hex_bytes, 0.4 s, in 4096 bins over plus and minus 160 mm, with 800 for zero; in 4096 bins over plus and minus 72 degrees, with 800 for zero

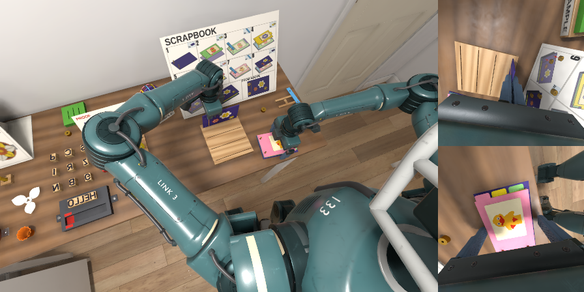R 257 716 297, 0 100 0, 23 0 -97, 108. L -9 638 369, 0 100 0, -37 0 93, 2. Base. Camera 1596, 4 93 36, 100 -4 0

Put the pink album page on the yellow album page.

8907466A98018017C805380F7F16908998037DFFF4800800800
